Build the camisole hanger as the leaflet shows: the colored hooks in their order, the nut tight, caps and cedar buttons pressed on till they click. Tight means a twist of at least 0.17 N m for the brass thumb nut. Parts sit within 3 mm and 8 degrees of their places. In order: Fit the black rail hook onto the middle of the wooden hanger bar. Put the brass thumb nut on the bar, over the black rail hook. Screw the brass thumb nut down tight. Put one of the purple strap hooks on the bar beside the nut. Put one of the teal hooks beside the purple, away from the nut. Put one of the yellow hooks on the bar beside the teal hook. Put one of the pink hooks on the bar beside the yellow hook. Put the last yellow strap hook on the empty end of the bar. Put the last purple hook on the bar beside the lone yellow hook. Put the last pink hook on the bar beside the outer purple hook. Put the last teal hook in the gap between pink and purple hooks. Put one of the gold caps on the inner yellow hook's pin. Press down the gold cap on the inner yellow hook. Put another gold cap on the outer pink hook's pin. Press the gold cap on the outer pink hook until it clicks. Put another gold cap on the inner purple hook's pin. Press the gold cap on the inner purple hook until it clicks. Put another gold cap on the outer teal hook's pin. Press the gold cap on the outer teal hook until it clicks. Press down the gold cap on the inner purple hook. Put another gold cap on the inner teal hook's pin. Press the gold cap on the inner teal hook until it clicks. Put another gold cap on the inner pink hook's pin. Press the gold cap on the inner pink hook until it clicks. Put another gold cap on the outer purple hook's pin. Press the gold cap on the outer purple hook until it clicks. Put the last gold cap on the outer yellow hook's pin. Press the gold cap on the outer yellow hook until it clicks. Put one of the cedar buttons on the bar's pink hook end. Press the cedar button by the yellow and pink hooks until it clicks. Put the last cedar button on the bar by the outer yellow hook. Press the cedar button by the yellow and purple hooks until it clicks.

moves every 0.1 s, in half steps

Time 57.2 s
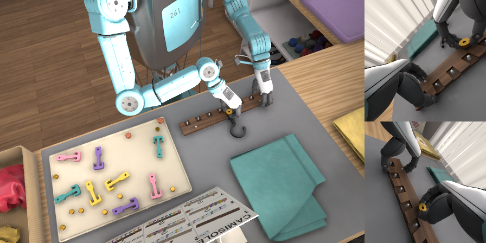C560 R535713382500600500579500439016t515531624i524562625m506562625e446677375 L568717399500600500463500593050t515485624i521421626m504420625e550679493

hold
Rt502520493i498489496m500491496
Rt501508498i499496499m500497499
Rt500499500i500501500m500501500
Rt500499500m500501500
Rt500499500i500502500m500502500
Rt500498500i500502500m500502500
Rt500496500i500506500m500505500
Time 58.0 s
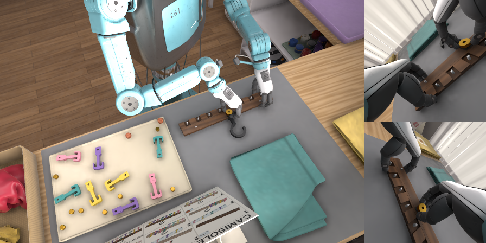C560 R535713382500600500579500439023t514528624i525565625m506565625e446677375 L568717399500600500463500593050t515485624i521421626m504420625e550679493

Rt501493500i500507500m500507500
Rt501495500i499505500
hold
Rm501501500
hold
R500502500500498500500
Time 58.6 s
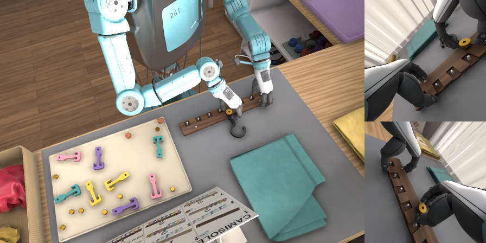C560 R535713382500600500579500439034t515522624i524571625m506571625e446677375 L568717399500600500463500593050t515485624i521421625m504420625e550679493

R500502500500482500500
R500500500500460500500
R499500498500432500500
R499500498500408500500e478442421
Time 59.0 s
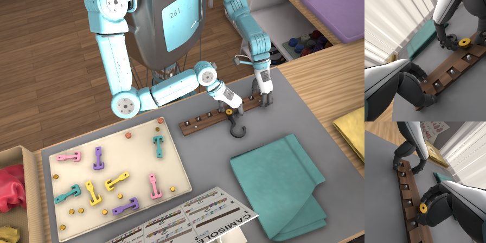C560 R536713382500600499593500463034t515522624i524571625m507571625e443673369 L568717399500600500463500593050t515485624i521421626m504420625e550679493

R498500501502398501500
R500500500502398501500
R499498498502398499500
R501498498502400499500
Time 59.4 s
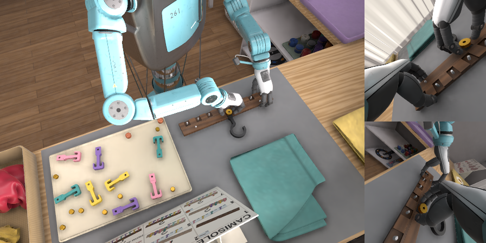C560 R535714382499600499593501537034t515522624i524571625m507571625e445659354 L568717399500600500463500593050t515485624i521421626m504420625e550679493

R501498498502400499500
R502498499502398499500
R502498499502396501500
R501500502502396501500
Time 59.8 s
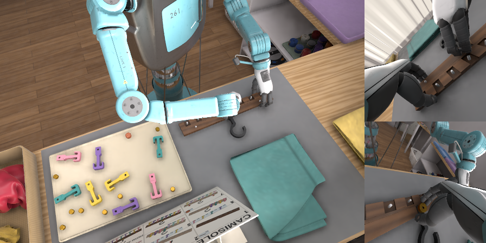C560 R535713381500600499544501590034t515522624i524571625m507571625e458653352 L568717399500600500463500593050t515485624i521421626m504420625e550679493

R501500502501396502500
R501498502500396500500
R501498502501396502500
R500500500499396502500
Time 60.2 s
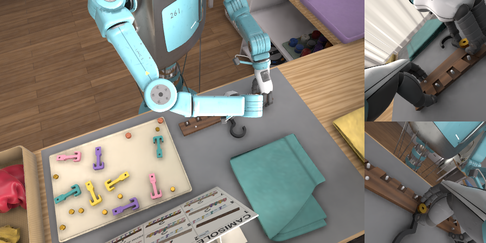C560 R535713381501600501469499595034t515522624i524571625m507571625e478650359 L568717399500600500463500593050t515485624i521421626m504420625e550679493

R500500500498412501500
R500498500498434501500
R500498500499462502500
R500500500
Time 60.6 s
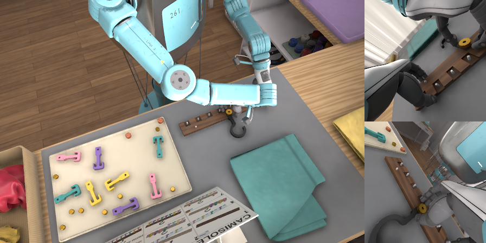C560 R535713381500600501427499569034t515522624i524571625m507571625e489646367 L568717399500600500463500593050t515485624i521421626m504420625e550679493

R500502500498498501500
Rt500501500i500498500m500499500
R500500500t500505500i500495500m500495500
Ri500495500
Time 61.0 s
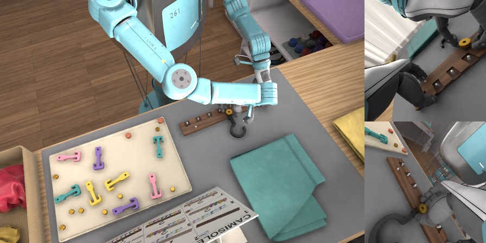C560 R535713381500600500427500568031t515523624i524569626m507570625e490646367 L568717399500600500463500593050t515485624i521421626m504420625e550679493

Rt500504500i500495500m500495500
Rt500504500i500495500m500495500
Ri500495500m500495500
Rt500501500i500494500m500495500
